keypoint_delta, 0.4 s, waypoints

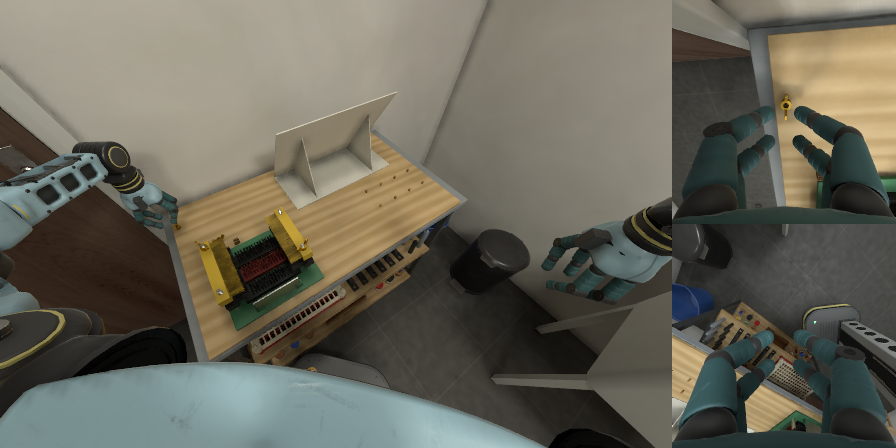R 404 378 154, 0 100 0, -30 0 -95, 20, tips 18 -18 131, 19 18 131, -19 18 131, -19 -18 131. L -510 535 404, 0 100 0, 88 0 48, 20, tips 19 18 131, 19 -18 131, -19 -18 131, -19 18 131. Base. Head 11 54. Camera 611, 0 81 58, 100 0 0

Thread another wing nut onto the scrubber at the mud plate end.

R500500500501500505498500496t500500500i500500500m500500500r500500500 L499545508500501500500501501t500499500i500499500m500500500r500500500 B500500500 E499500
